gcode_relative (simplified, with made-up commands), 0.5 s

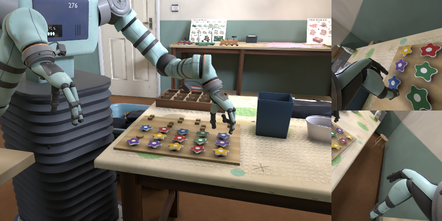R 419 -197 170, 0 0 -100, 100 0 0, 81, tips 13 -10 103, 18 89 104, 3 89 105. L 583 220 45, -1 0 -100, -100 6 1, 30, tips 13 -10 105, 13 -68 105, 5 -37 63. Base. Camera 936 -475 364, -61 73 -32, 77 64 0

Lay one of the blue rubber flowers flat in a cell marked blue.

T2 G91 G1 X2.9 Y3.7 Z-14.4 A0.0 B-0.3 C1.4 S30.2
